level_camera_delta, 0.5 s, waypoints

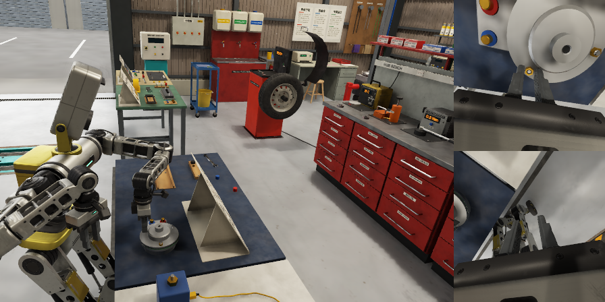R -358 654 758, 0 100 0, -39 0 -92, 29. L -273 814 1035, 0 100 0, 27 0 -96, 18. Base. Camera 886, 3 41 91, 100 -6 0

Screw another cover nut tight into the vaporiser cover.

R500500500 L500500500500499500491 B500500500
